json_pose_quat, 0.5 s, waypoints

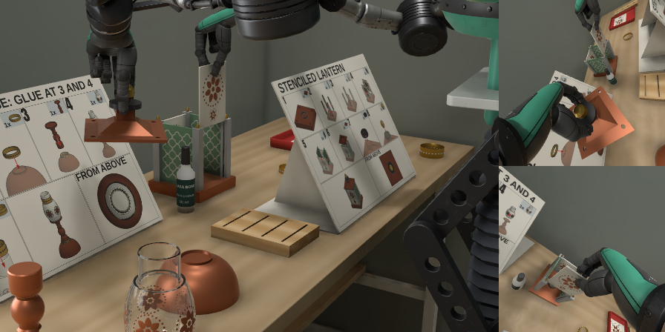R 578 -86 262, 7 -1 -100, 100 -5 7, 0, tips 15 40 124, 24 53 125, 7 52 125, -10 43 56, -22 42 51. L 558 231 259, 0 0 -100, -58 82 0, 43, tips 15 -16 124, 23 -75 125, 6 -73 124, -10 -43 56, -22 -42 51. Camera -162 1192 525, 43 -85 -30, -89 -46 2
{"right": {"position": [0.578, -0.086, 0.262], "rotation": [0.029, 0.725, 0.688, 0.020], "gripper": 0.000, "thumb": [0.015, 0.040, 0.124], "index": [0.024, 0.053, 0.125], "middle": [0.007, 0.052, 0.125], "ring": [-0.010, 0.043, 0.056], "little": [-0.022, 0.042, 0.051]}, "left": {"position": [0.558, 0.231, 0.259], "rotation": [0.001, 0.302, -0.953, 0.000], "gripper": 0.043, "thumb": [0.015, -0.016, 0.124], "index": [0.023, -0.075, 0.125], "middle": [0.006, -0.073, 0.124], "ring": [-0.010, -0.043, 0.056], "little": [-0.022, -0.042, 0.051]}}

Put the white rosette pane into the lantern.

{"right": {"position": [0.577, -0.086, 0.224], "thumb": [0.019, 0.069, 0.109], "index": [0.020, 0.040, 0.119], "middle": [0.004, 0.035, 0.115], "ring": [-0.011, 0.042, 0.056], "little": [-0.021, 0.041, 0.052]}, "left": {"position": [0.558, 0.231, 0.260], "gripper": 0.029, "thumb": [0.016, -0.043, 0.118], "index": [0.022, -0.063, 0.124], "middle": [0.006, -0.060, 0.121], "little": [-0.021, -0.041, 0.051]}}
